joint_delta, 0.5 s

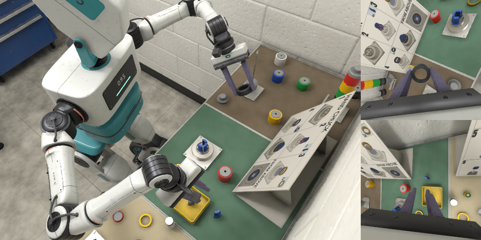R joints 83 53 -56 97 -91 96 69, 534 -244 146, 29 27 -92, -40 -84 -37, 32. L joints 96 56 -76 111 -98 76 158, 546 196 151, 52 -24 -82, -85 -26 -46, 58. Torso joints 231. Camera 661 -535 970, -29 51 -81, 92 39 -8

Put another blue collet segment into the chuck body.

R585391421339481586975500 L500499506498503504498490 T497
